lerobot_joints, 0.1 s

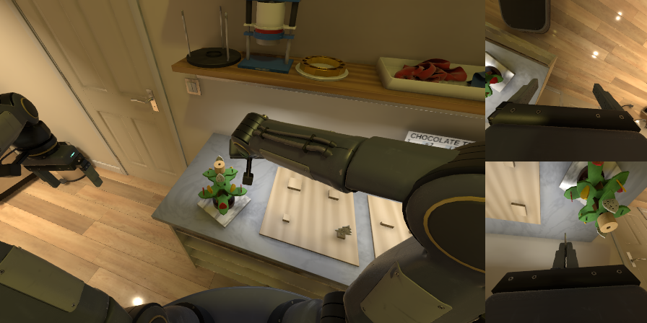R joints -59 22 -26 100 -37 46 54, 493 -33 1166, 57 -2 -82, 3 100 0, 2. L joints 4 11 -25 78 -13 82 -28, 400 464 1163, 0 0 -100, 0 100 0, 110. Torso joints 570. Base. Camera 53 -1 1586, 70 -2 -71, -3 -100 0
{"right_j1.pos": -58.7, "right_j2.pos": 22.4, "right_j3.pos": -26.1, "right_j4.pos": 100.2, "right_j5.pos": -36.9, "right_j6.pos": 46.0, "right_j7.pos": 54.4, "right_grip.pos": 2, "left_j1.pos": 3.8, "left_j2.pos": 11.1, "left_j3.pos": -25.4, "left_j4.pos": 78.4, "left_j5.pos": -13.0, "left_j6.pos": 81.9, "left_j7.pos": -27.7, "left_grip.pos": 100, "t1.pos": 569.8, "forward.pos": 0.0, "left.pos": 0.0, "turn_left.pos": 0.0}

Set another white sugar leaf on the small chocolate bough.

{"right_j1.pos": -59.2, "right_j2.pos": 25.1, "right_j3.pos": -23.6, "right_j4.pos": 96.6, "right_j5.pos": -35.0, "right_j6.pos": 47.3, "right_j7.pos": 52.6, "right_grip.pos": 4, "left_j1.pos": 3.8, "left_j2.pos": 11.1, "left_j3.pos": -25.4, "left_j4.pos": 78.4, "left_j5.pos": -13.0, "left_j6.pos": 82.0, "left_j7.pos": -27.7, "left_grip.pos": 100, "t1.pos": 569.8, "forward.pos": 0.0, "left.pos": 0.1, "turn_left.pos": 0.0}
